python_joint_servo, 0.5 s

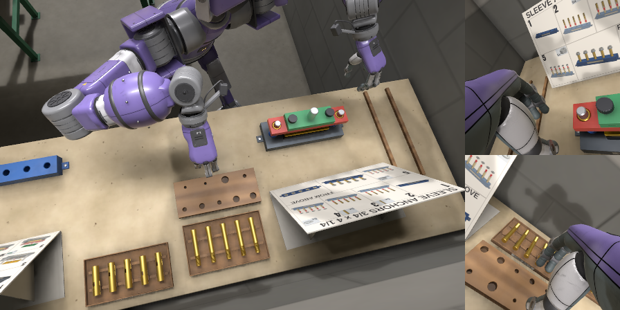R joints 154 65 -88 128 -98 100 -101, 452 -243 205, 0 0 -100, 94 -35 0, 46, tips 15 17 124, 24 77 125, 6 78 125, -10 41 66. L joints 147 70 -84 122 79 -87 57, 490 264 202, 4 -2 -100, -99 -10 -4, 40, tips 15 -19 125, 23 -74 126, 6 -74 125, -10 -40 66. Torso joints 327. Base. Camera 657 -340 920, -23 21 -95, 56 82 4
right.servo_j([2.686, 1.139, -1.537, 2.237, -1.718, 1.748, -1.767])
right.gripper.move(0.046)
right.move_thumb(0.015, 0.017, 0.124)
right.move_index(0.024, 0.077, 0.125)
right.move_middle(0.006, 0.078, 0.125)
right.move_ring(-0.010, 0.041, 0.066)
left.servo_j([2.560, 1.229, -1.464, 2.123, 1.383, -1.526, 0.991])
left.gripper.move(0.040)
left.move_thumb(0.015, -0.019, 0.125)
left.move_index(0.023, -0.074, 0.126)
left.move_middle(0.006, -0.074, 0.125)
left.move_ring(-0.010, -0.040, 0.066)
torso.move(0.327)
base.move(0.000, 0.000, 0.000)

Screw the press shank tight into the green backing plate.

right.servo_j([2.688, 1.139, -1.535, 2.236, -1.716, 1.749, -1.767])
right.move_thumb(0.015, 0.016, 0.124)
right.move_ring(-0.010, 0.041, 0.065)
left.servo_j([2.631, 0.995, -1.544, 2.093, 1.355, -1.785, 1.463])
left.move_middle(0.006, -0.075, 0.125)
